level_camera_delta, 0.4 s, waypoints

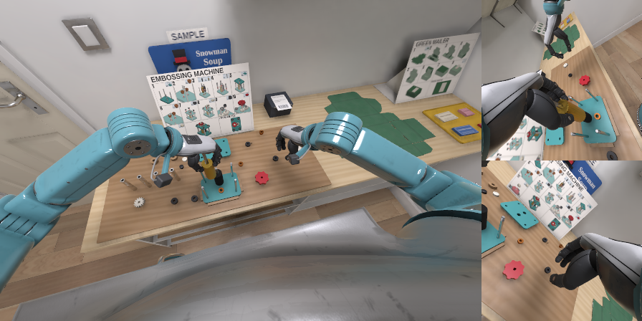R 148 440 312, 0 100 0, -32 0 95, 26, tips 15 26 124, 24 67 125, 7 67 126. L -98 410 244, 0 100 0, -80 0 -60, 27, tips 15 -25 124, 24 -67 125, 6 -68 125. Base. Camera 623, 0 85 53, 100 0 0

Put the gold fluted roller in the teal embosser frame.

R500500500t500501500m500499500 L523585487500504500485t501484496i499507498m500507498 B500500500
